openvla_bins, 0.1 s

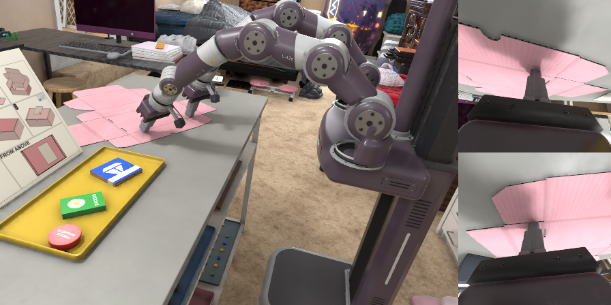R -143 -144 1219, -36 71 61, -61 32 -73, 0. L -271 -82 1073, -51 52 69, -63 31 -71, 0. Base. Camera 1283, 10 -88 -47

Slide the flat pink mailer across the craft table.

131 129 127 127 132 127 0 128 128 128 127 133 130 0 128 128 128
